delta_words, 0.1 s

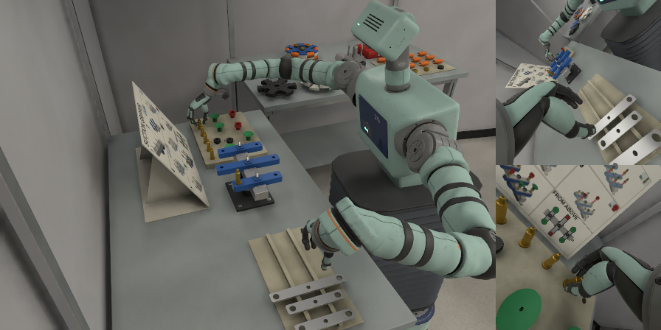R -208 717 1287, 0 100 0, -95 0 -30, 20, tips 13 23 105, 18 55 106, 4 56 106. L 125 606 523, 0 100 0, 30 0 -95, 44, tips 13 -11 105, 17 -67 106, 3 -68 105. Base. Camera 750, -2 58 81, 100 3 0

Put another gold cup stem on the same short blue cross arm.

R left 1 down 1 away 2 open 1t500500500i500500500m500500500 L right 0 open 1t500500500i500500500 B500500500
